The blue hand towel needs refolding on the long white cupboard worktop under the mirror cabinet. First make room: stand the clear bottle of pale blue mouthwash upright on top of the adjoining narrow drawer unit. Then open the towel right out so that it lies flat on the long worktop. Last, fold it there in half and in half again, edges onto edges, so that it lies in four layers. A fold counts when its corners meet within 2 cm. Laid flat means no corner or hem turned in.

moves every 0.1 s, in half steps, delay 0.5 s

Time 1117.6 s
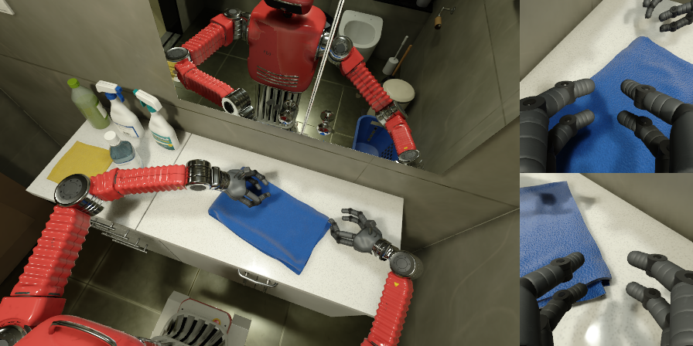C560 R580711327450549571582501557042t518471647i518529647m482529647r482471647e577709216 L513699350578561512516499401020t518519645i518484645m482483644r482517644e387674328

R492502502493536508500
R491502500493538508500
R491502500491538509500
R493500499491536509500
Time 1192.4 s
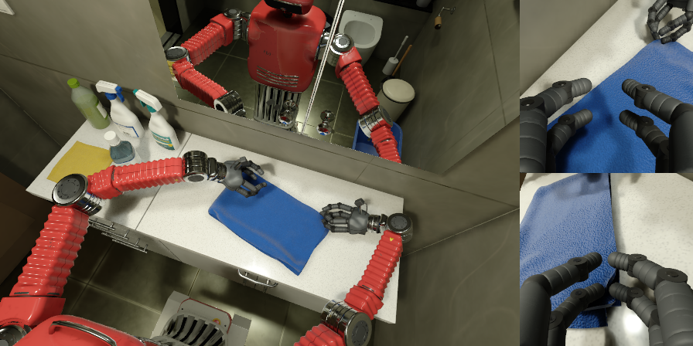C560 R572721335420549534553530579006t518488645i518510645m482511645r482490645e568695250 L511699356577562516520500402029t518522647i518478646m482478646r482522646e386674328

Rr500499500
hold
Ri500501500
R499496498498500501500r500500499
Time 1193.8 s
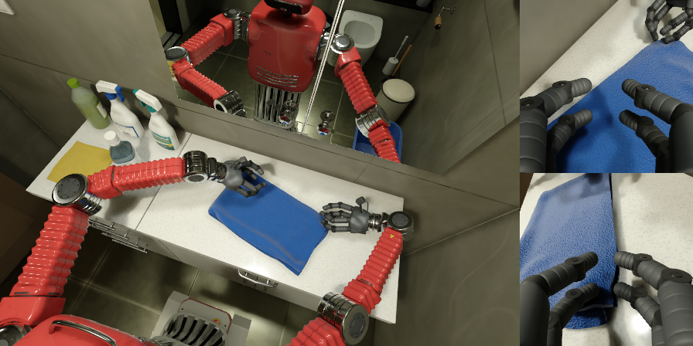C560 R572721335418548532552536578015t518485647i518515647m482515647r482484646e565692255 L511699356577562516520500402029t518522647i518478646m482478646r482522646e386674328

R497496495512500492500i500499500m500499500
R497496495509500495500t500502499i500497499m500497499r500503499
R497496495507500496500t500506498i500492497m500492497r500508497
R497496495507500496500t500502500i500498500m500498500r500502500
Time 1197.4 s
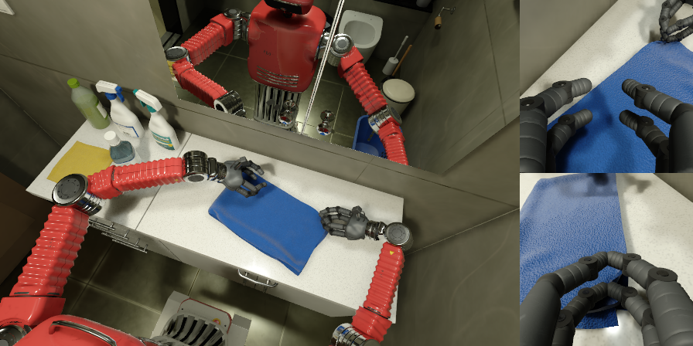C560 R569717331425551541555514583000t518497647i518506647m482506647r482496647e574701236 L511699356577562516520500402029t518522647i518478646m482478646r482522646e386674328

Rt500501498i500494497m500495497r500503497
Rt500500499i500496498m500496498r500502498
Rt500502498r500504497
Rt500503498i500495497m500495497r500505497
R499492498
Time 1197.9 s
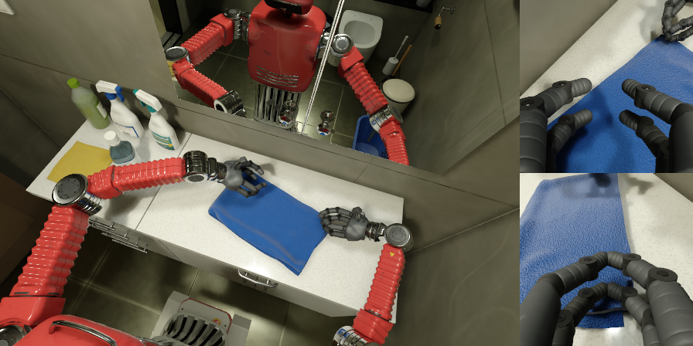C560 R568716330425551541555514582000t518497647i518506647m482506647r482496647e575701234 L511699356577562516520500402029t518522647i518478646m482478646r482522646e386674328

R499486498
R501480497498506501500r500505498
R501478497498514501500
R502484495496524502500m500496498
R503492494495532503500
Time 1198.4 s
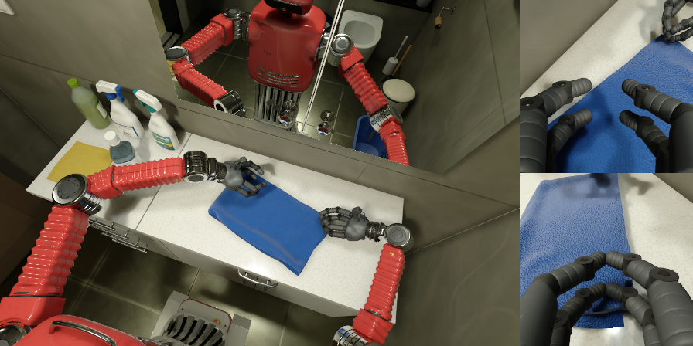C560 R568716330425551541555514583000t518494646i518506647m482506646r482494646e575701234 L511699356577562516520500402029t518522647i518478646m482478646r482522646e386674328

R505496493493536504500t500501499i500498499m500498499r500502499
R505496493493538504500t500498500i500501500m500501500r500499500
R505496493493538504500t500492500i500507500m500508500r500492500
R503498494493538504500t500495500i500505500m500505500r500495500
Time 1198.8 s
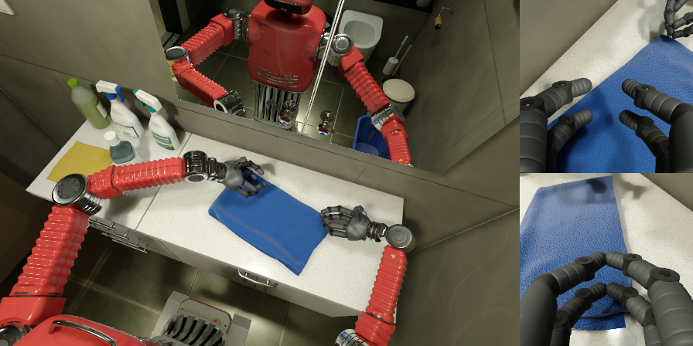C560 R569713330427551546560515578000t518494646i518506647m482506646r482494646e576701232 L511699356577562516520500402029t518522647i518478646m482478646r482522646e386674328

R504498495493538504500t500495500i500507500m500506500r500494500
R504498495493538504500t500497500m500504500r500496500
R504496495495538503500t500495500i500506500m500506500r500494500
R503498494495538503500t500497500i500503500m500503500r500497500
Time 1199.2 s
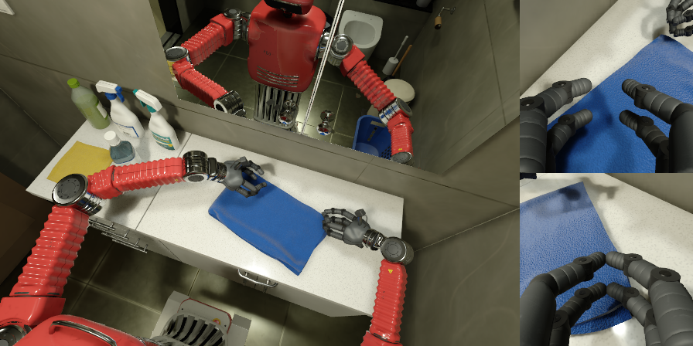C560 R570713330440553561578520559000t518492646i518507647m482507646r482493646e579702220 L511699356577562516520500402029t518522647i518478646m482478646r482522646e386674328

R503496494493538504500t500496500i500504500m500505500r500496500
R504498495492538502500m500503500
R505496497492538502500t500497500i500504500m500504500r500496500
R504496495493538504500
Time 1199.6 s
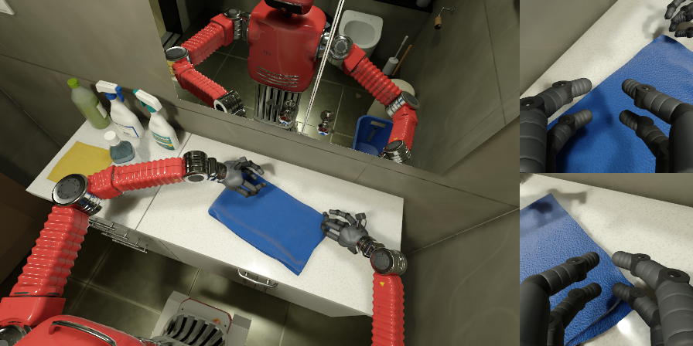C560 R572713329458555572591525534013t518486646i518514647m482514646r482486646e581699209 L511699356577562516520499402029t518522647i518478646m482478646r482522646e386674328

R504496495493540504500t500498500i500503500r500497500
R504498495493540504500
R504496498493538504500t500497500i500502500m500502500r500498500
R504496498493538504500t500498500
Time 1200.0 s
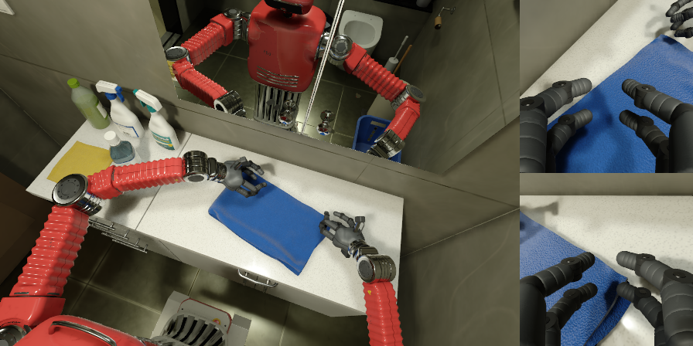C560 R573713329478558578596528507021t518481646i518518647m482519646r482482646e583695203 L511699356577562516520500402029t518522647i518478646m482478646r482522646e386674328

R504498498493538504500t500497500i500503500m500503500r500497500
R504500498493536504500i500502500r500498500
R504502498495528503500t500498500i500502500m500503500r500498500
R501508497496520502500
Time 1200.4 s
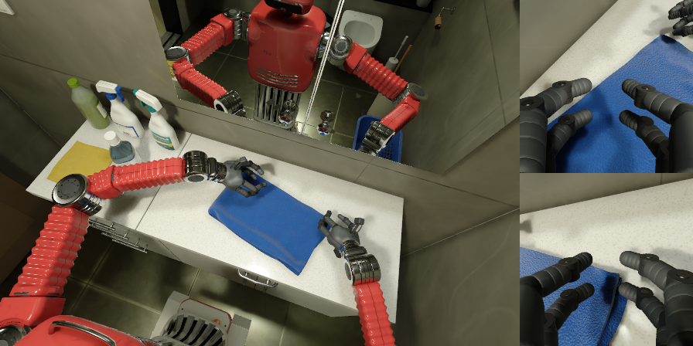C560 R575713328498562578593530478027t518479646i518521647m482521646r482479646e583693202 L511699356577562516520500402029t518522647i518478646m482478646r482522646e386674328

R501512497497512499500i500501500r500499500
R499514498
R497510499
hold
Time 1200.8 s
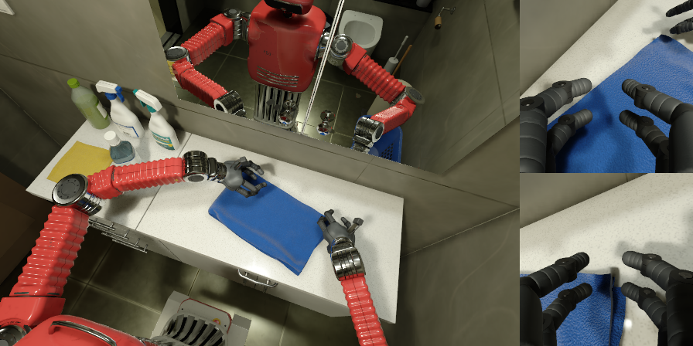C560 R576714328517566573583530454032t518476646i518524647m482524646r482476646e582695206 L511699356577562516520500402029t518522647i518478646m482478646r482522646e386674328

R499498498
hold
R501498497
hold
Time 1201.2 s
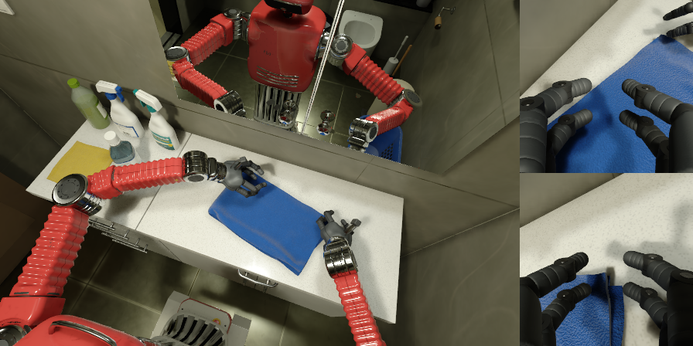C560 R577717328522567571579530447034t518475646i518525647m482525646r482475646e582696209 L511699356577562516520500402029t518522647i518478646m482478646r482522646e386674328

Rt500499500i500501500r500499500
R497500499
R497506499499500498500
R497510499498500496500
R497512499498500496500i500499500r500501500
R497512499t500502500i500495499m500497500r500504499
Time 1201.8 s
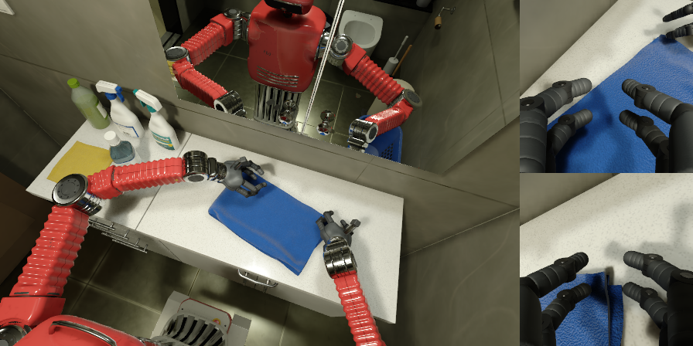C560 R577717328522567571580530447034t518475646i518525647m482525646r482475646e582697209 L511699356577562516520500402029t518522647i518478646m482478646r482522646e386674328

R497510499501500502500t500500501i500499500m500500501r500501500
R499508498502500504500t500501500i500498500m500499500r500501500
R499506498503500505500t500506499i500492498m500492498r500508498
R499502498503500505500t500503500i500499500m500497500r500502500
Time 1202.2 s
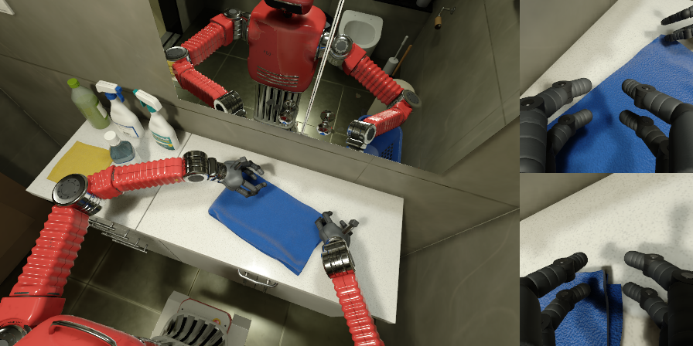C560 R576719328523568570580528447036t518474646i518526647m482525646r482474647e582697209 L511699356577562516520500402029t518522647i518478646m482478646r482522646e386674328

R499498498505500504500t500504499i500494499m500494499r500505499
R497498499505500506500t500499500i500502501m500502501r500498501
R497498499504500507500t500501500i500499500m500498500r500501500
R498498501504500507500t500507498i500491497m500491497r500509497
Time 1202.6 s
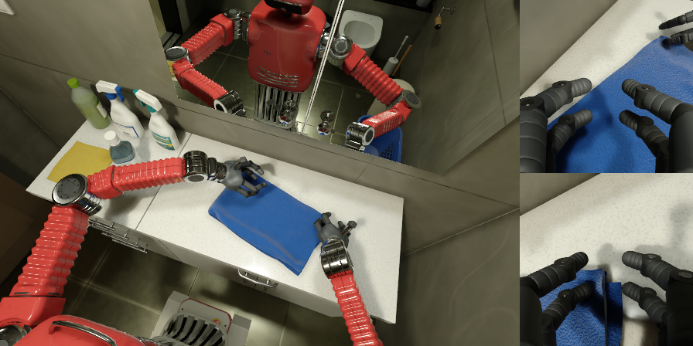C560 R576722328522568570580529447032t518475647i518523647m482524647r482476646e582698209 L511699356577562516520500402029t518522647i518478646m482478646r482522646e386674328

R498498501505500506500t500501501i500499501m500499501r500501501
R497498499505500504500t500500501i500501501m500501501r500499501
R497498499503500505500t500503499i500495499m500495499r500505499
R497498499503500505500t500500501i500500501m500500501r500499500
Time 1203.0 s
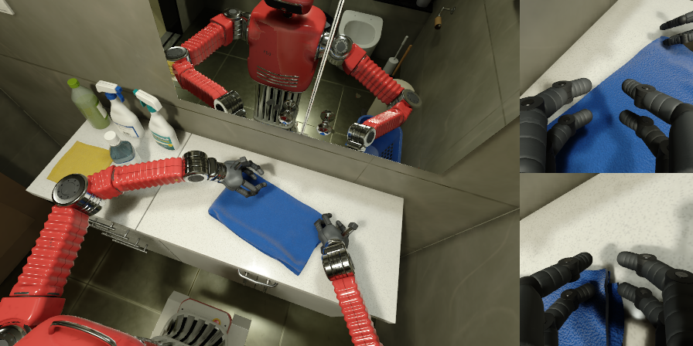C560 R576722328519566572578534448024t518479646i518519646m482520646r482479646e582698207 L511699356577562516520500402029t518522647i518478646m482478646r482522646e386674328

R497498499505500506500t500503501i500499501m500499501r500502501
R497498499505500506500t500502499i500497499m500496499r500504499
R497498499503500505500t500501500i500499500m500499500r500499501
R498496501502500504500t500501500i500501500r500501500
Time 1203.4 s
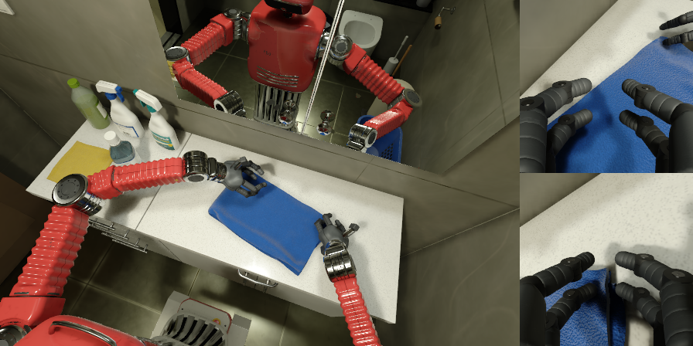C560 R575722329516565574577539449020t518481646i518517646m482518646r482482646e582698206 L511699356577562516520500402029t518522647i518478646m482478646r482522646e386674328

R500496500t500502500i500497499m500497499r500503499
Rt500500501i500501500m500501500r500499500
Ri500501501r500501501
Rt500499500m500502501
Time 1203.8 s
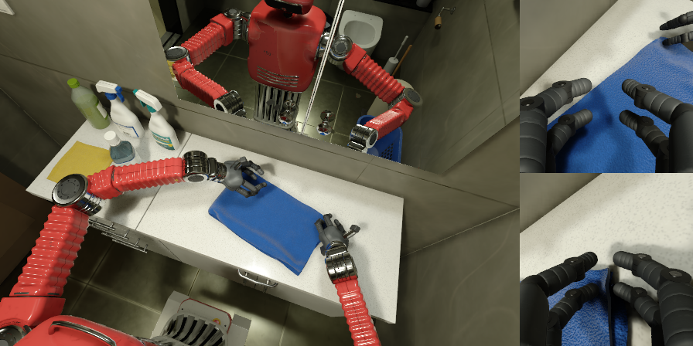C560 R575722329514564576575543450015t518484647i518515646m482515646r482484646e582698205 L511699356577562516520500402029t518522647i518478646m482478646r482522646e386674328

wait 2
Rt500501499i500498499m500499499r500502499e503492496
R499498498501500502500t500501500i500498500m500498500r500502500
R497496499t500502500i500496499m500497499r500504499
R497496499t500506498i500490496m500490497r500511496
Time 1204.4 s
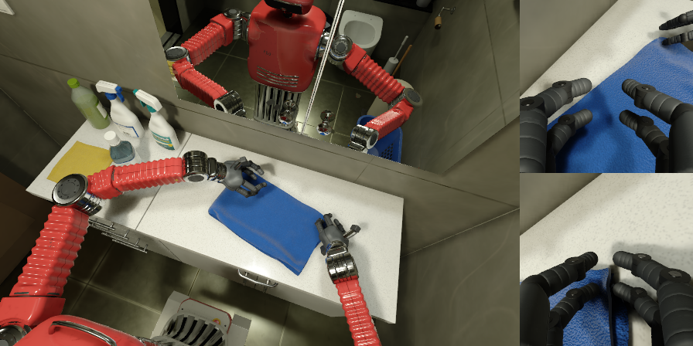C560 R575722329513563576574545450014t518485647i518515647m482514646r482485647e582698204 L511699356577562516520500402029t518522647i518478646m482478646r482522646e386674328

Rt500501500i500499500m500498500r500502500
R497496499503500501500t500502500i500497499m500497499r500504499
R496496500t500508497i500488495m500487494r500514494
Rt500501501i500500501m500499501r500501501
R498496501t500502501i500500502m500501501r500498501
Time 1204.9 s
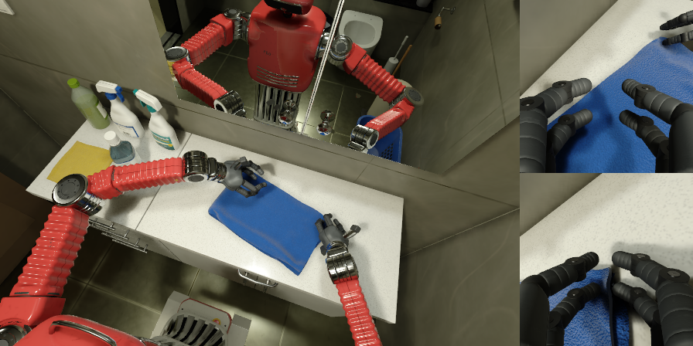C560 R575722329512563577574546450011t518486646i518513647m482514646r482486647e582697204 L511699356577562516520500402029t518522647i518478646m482478646r482522646e386674328

Rt500501502i500501503m500503501
R497496499t500504500i500498501
R497496499501500502500t500504500i500496500r500499500
Rt500505500i500495500
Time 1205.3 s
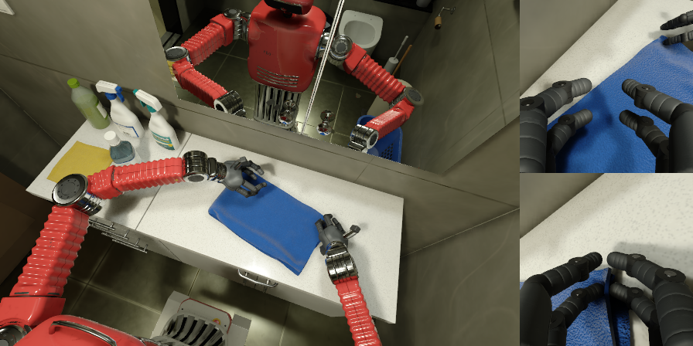C560 R574722329512562577574546451004t518489646i518509645m482511645r482490646e582697204 L511699356577562516520500402029t518522647i518478646m482478646r482522646e386674328

Rt500505500i500494500
Rt500506499
Rt500511495i500484492m500487495r500513495
Rt500521488i500470482m500473487r500526487
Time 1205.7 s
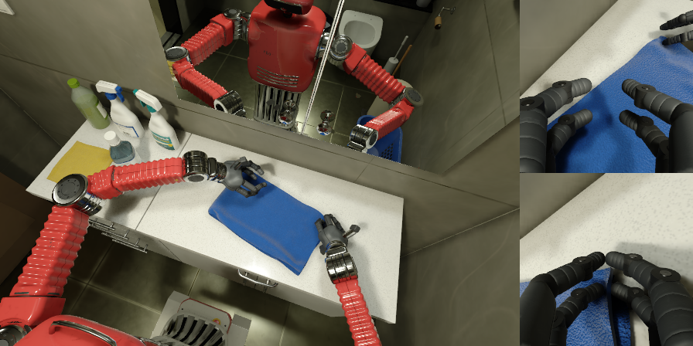C560 R574722330512562577574547451000t518492647i518507647m482512646r482489646e582697204 L511699356577562516520500402029t518522647i518478646m482478646r482522646e386674328

Rt500528482i500461471m500465479r500535478
Rr500533479
Rt500526483
hold
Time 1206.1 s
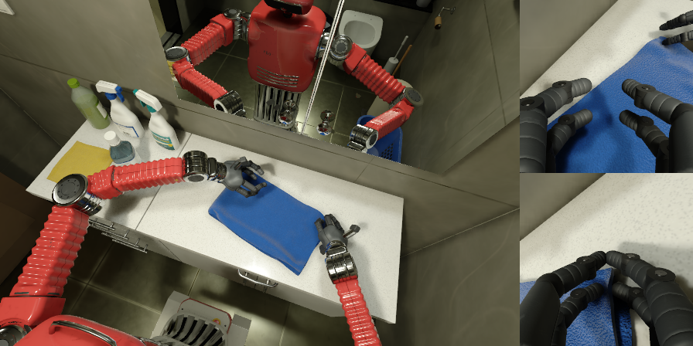C560 R574722330511562577573547451000t518494648i518506649m482512646r482489646e582697204 L511699356577562516520500402029t518522647i518478646m482478646r482522646e386674328

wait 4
R499494498
R499492498
R497488499
R497486499
R497484499
R498484501
R498484501
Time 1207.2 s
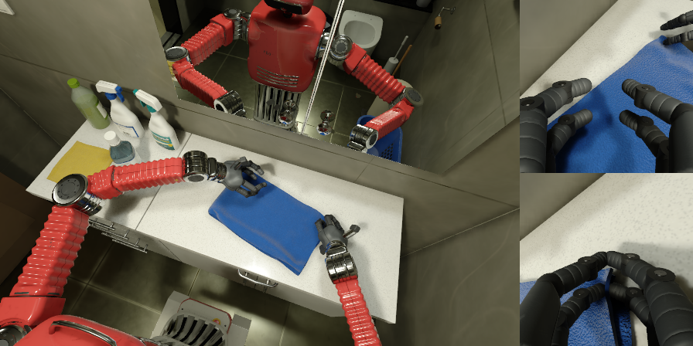C560 R574722330511562577573547451000t518496647i518505648m482509645r482493645e582697204 L511699356577562516520500402029t518522647i518478646m482478646r482522646e386674328

R497488499
R497490499
hold
hold
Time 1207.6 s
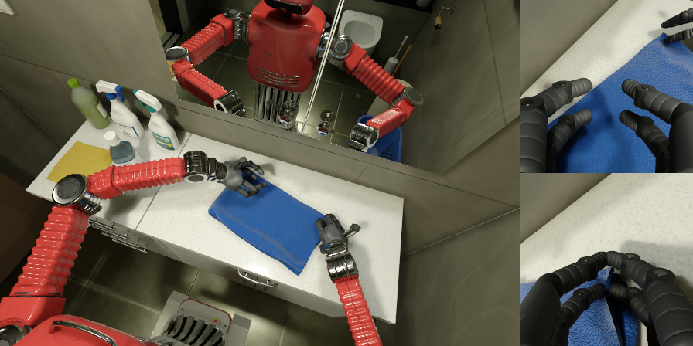C560 R573720330512562577573547451000t518496647i518505648m482509645r482493645e582697205 L511699356577562516520500402029t518522647i518478646m482478646r482522646e386674328

hold
R498498496 L509500486500498500500
L518502475503494501500t500498500i500501500m500501500r500499500
R495500496 L533506456504490503500i500503500m500502500r500498500
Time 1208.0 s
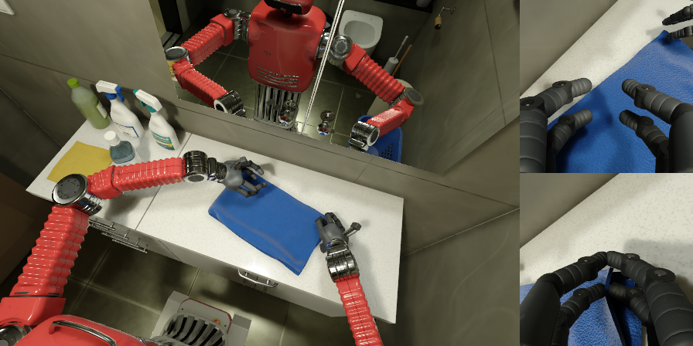C560 R573718330511562577573547451000t518496647i518505648m482509645r482493645e582697206 L511699356577562516520500402029t518522647i518478646m482478646r482522646e386674328

R492500493 L545510439505486504500t500493497i500510497m500510497r500490497
R490502494 L553514425506482503500t500498500i500502500m500502500r500498500
R490502494 L555512424507482505500t500497501i500502501m500503501r500497501
R490504494 L559514422507482505500t500498500i500504500m500504500r500497500
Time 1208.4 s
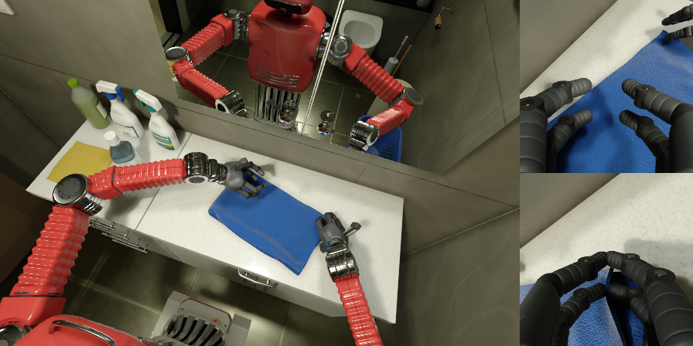C560 R573718330511562577573547451000t518496647i518505648m482509645r482493645e582697206 L512699355577562516521499402029t518522647i518478646m482478646r482522646e386674328

R493504495 L558514425505482504500t500489496i500516494m500516494r500485494
R495504496 L557516428504484503500t500498500i500501500m500501500r500499500
R496504497 L552516435504488503500t500499500i500502500m500502500r500499500
R499504498 L547518444504492503500t500495498i500508498m500507498r500493498
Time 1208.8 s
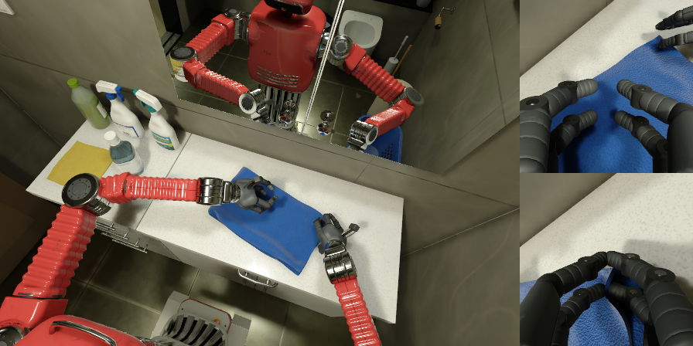C560 R571718329512562577573547451000t518496647i518505648m482509645r482493645e582697205 L521702342573563527532504405019t518518646i518483645m482483645r482517645e395671327

R499504498 L544520450t500502501i500496502m500496502r500503502
R499504498 L544522455
R497504499 L543522457
L540520459
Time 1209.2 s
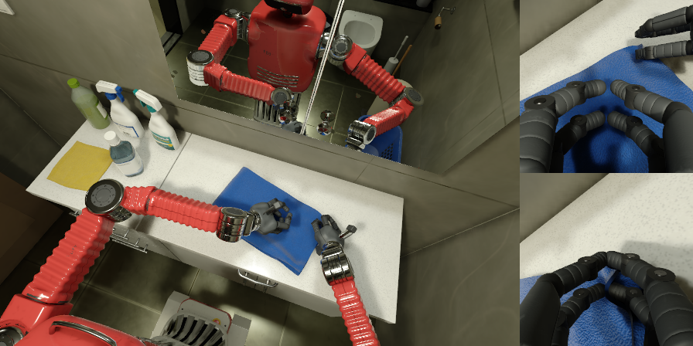C560 R570720329511562577573547451000t518496647i518505648m482509645r482493645e582697204 L532706329568564537541508409003t518511644i518492643m482492643r482509643e411669322

L534520462
L523518475
L511516483
L505516488
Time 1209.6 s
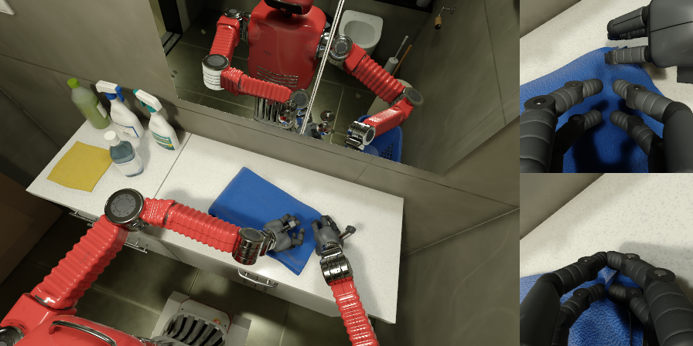C560 R570721329512562577573547451000t518496647i518505648m482509645r482493645e582697204 L543711318566564540545510411011t518514646i518487646m482487646r482513646e424671317

L502514490
L501512493
L500508496
L501506497
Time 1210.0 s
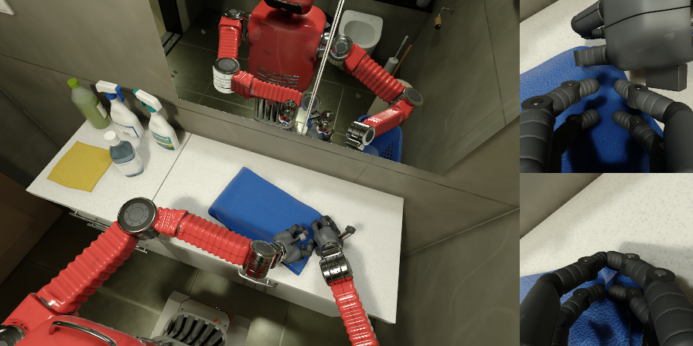C560 R570721329512562577573547451000t518496647i518505648m482509645r482493645e582697204 L549716311565564540545510411014t518515646i518485647m482485647r482515646e432674312

hold
L499498498
hold
Lr500501500
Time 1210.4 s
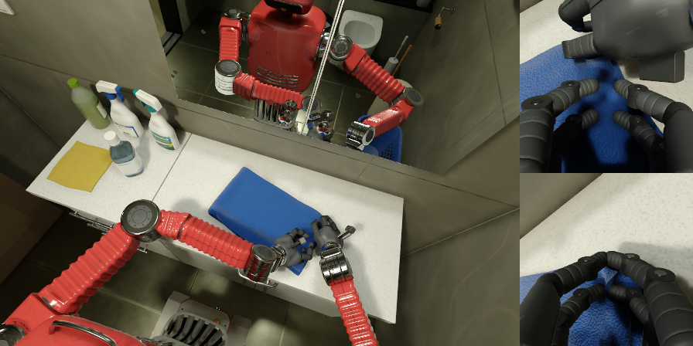C560 R570721329511562577573547451000t518496647i518505648m482509645r482493645e582697204 L550719309566564540545510411014t518515646i518485647m482485647r482515646e433676311

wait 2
L497498495r500502501
L495498491
L494498488
L492498484
L491498482
L491498482
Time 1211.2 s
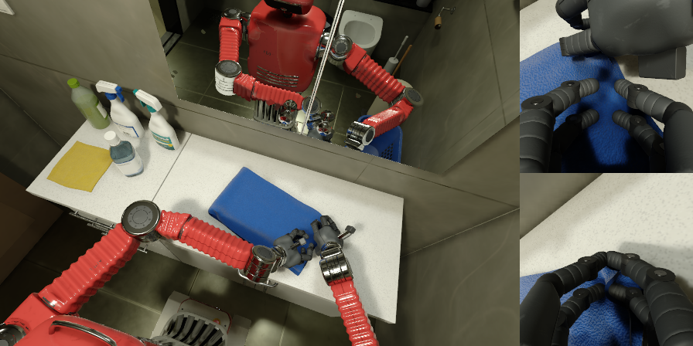C560 R570721329511562577573547451000t518496647i518505648m482509645r482493645e582697204 L550720309566564540545510411014t518515646i518485647m482485647r482514646e433676311

L491498482
L490498480
L491498482
L492498484
